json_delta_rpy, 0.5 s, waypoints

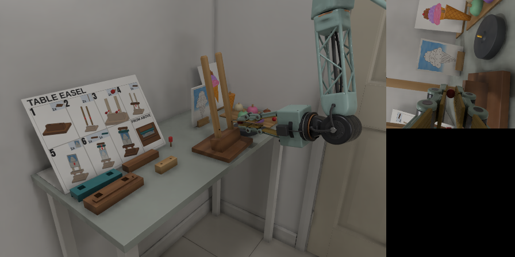R 713 -337 106, 97 -14 -21, -22 -1 -98, 14. Camera 254 526 486, 59 -71 -39, -78 -63 -2

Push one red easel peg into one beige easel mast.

{"arm": {"position": {"x": 4.3, "y": -0.7, "z": -0.1}, "rotation": {"roll": -0.1, "pitch": 0.4, "yaw": 0.0}, "grip": 0.00}}
